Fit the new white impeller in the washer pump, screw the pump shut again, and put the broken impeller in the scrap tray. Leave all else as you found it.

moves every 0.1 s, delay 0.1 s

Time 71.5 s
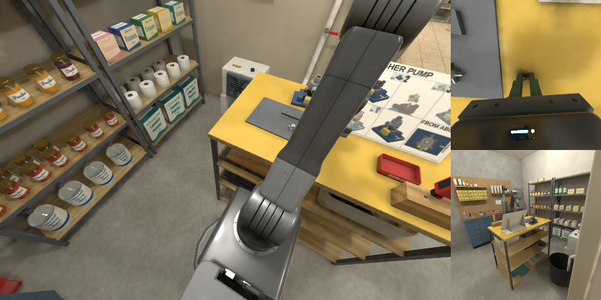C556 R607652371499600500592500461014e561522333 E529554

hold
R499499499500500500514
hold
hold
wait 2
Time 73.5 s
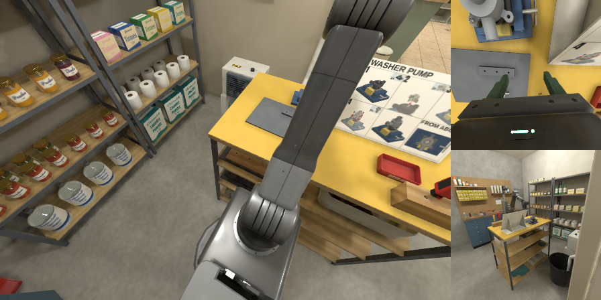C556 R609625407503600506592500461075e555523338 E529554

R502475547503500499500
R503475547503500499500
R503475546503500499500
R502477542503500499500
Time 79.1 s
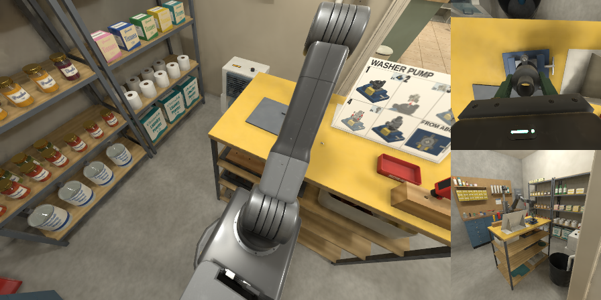C556 R609621441505599513592500461054e558539357 E529554

R500487499
R500492499
R500497499
hold
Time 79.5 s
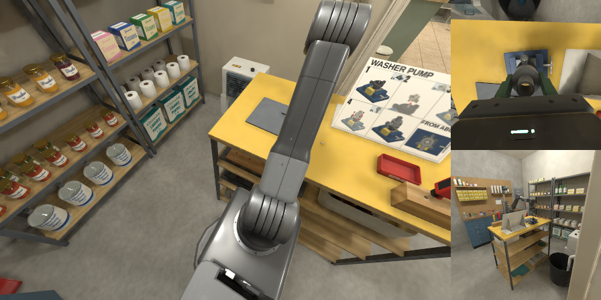C556 R609617441505599513592500461054e557538357 E529554

hold
R488497496
R476496493
R463497489
R455501485
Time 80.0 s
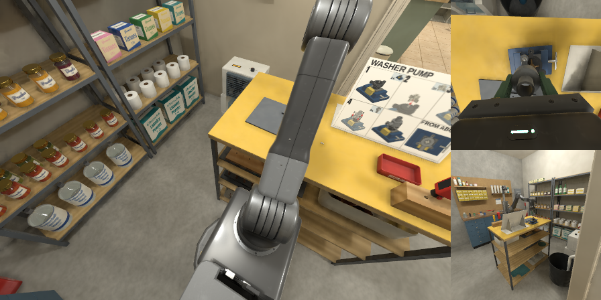C556 R602616439506599514592500461054e554535355 E529554

R453507482500501500500
R455512479
R457517478
R458520477
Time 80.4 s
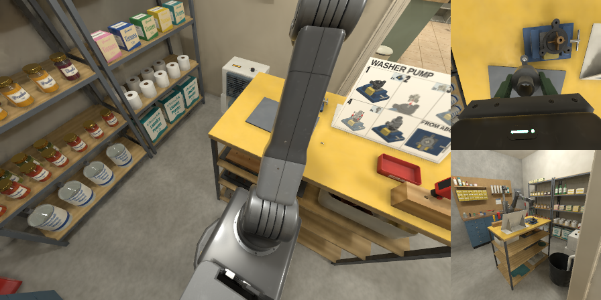C556 R582621431506599514592500460054e544526347 E529554

R459521477
R459521477
R459522477
R460521477
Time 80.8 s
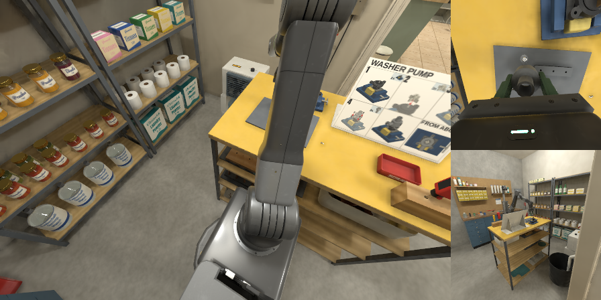C556 R564631422506599514592500460054e536521342 E529554

R462519478
R467517481
R476512486
R485507491
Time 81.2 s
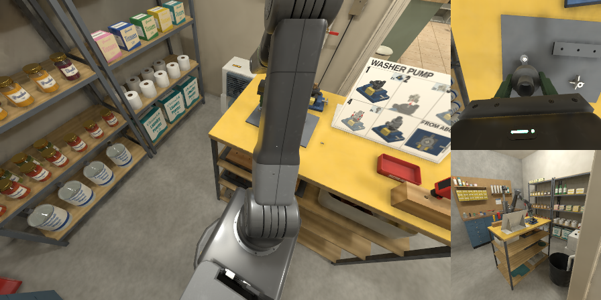C556 R549639413506599514592500460054e529519339 E529554

R493503495
hold
hold
hold
hold
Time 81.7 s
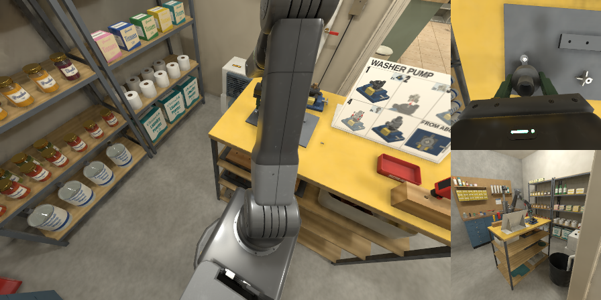C556 R546641412506599514592500460054e527519338 E529554

hold
R501499499
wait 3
R500507498
R500515498
R501515499
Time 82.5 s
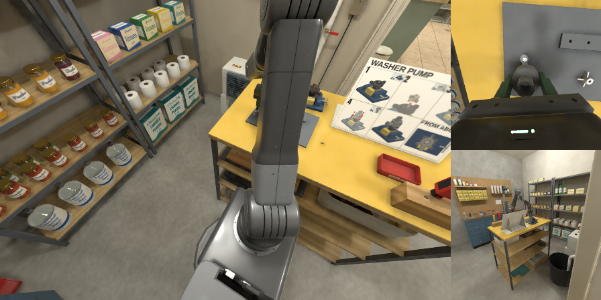C556 R546643411506599513592500460054e527519339 E529554

R501510500
R500507499
R500505499
R500502498
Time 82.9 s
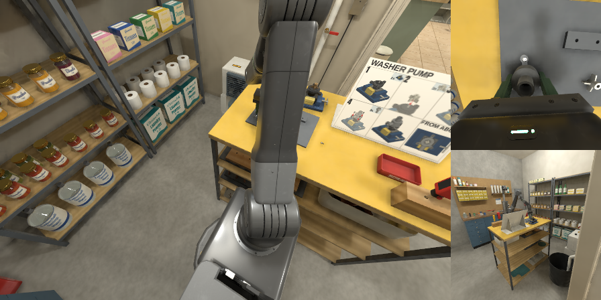C556 R546648412506599513592500460054e527522343 E529554

hold
hold
R500500499
R500500499500500500521
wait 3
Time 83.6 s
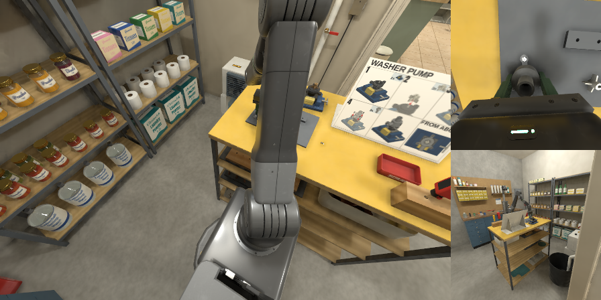C556 R546648412506599514592500460054e527522343 E529554

hold
hold
hold
hold
R500487499
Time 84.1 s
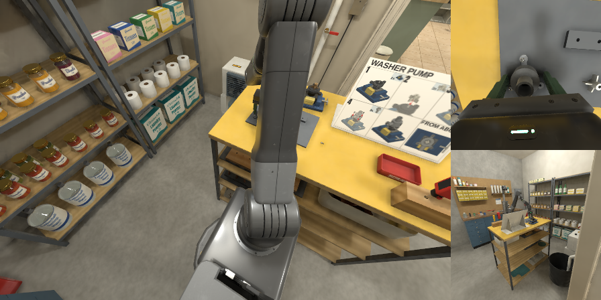C556 R546648412506599514592500460075e527522343 E529554

R500474499
R502460499
R507455502499500500461
R522463509498500501500
